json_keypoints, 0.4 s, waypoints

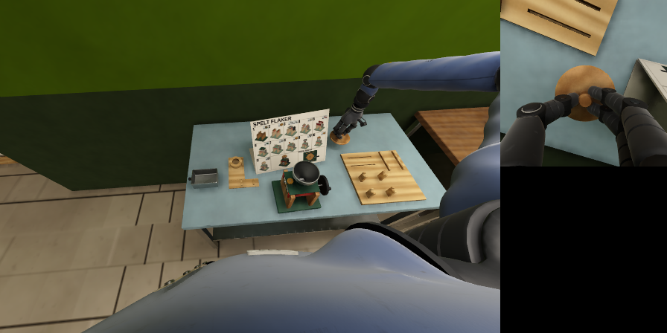R 748 -697 89, 1 -1 -100, -18 98 -1, 13, tips 0 -18 176, 15 17 178, -15 17 178. Base. Camera 126 -25 895, 53 -11 -84, -20 -98 -1
{"arm": {"points": [747.1, -696.0, 209.1, 750.8, -712.7, 89.2, 745.0, -680.6, 89.0], "thumb": [0.0, -18.5, 176.2], "index": [15.2, 16.6, 177.9], "middle": [-15.2, 16.6, 177.6]}, "base": [0.0, 0.0, 0.000]}

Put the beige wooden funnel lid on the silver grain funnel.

{"arm": {"points": [644.3, -666.1, 308.3, 645.8, -676.4, 188.3, 642.2, -656.7, 188.3], "thumb": [0.0, -5.5, 170.8], "index": [15.2, 5.7, 174.0], "middle": [-15.2, 7.1, 173.9]}}
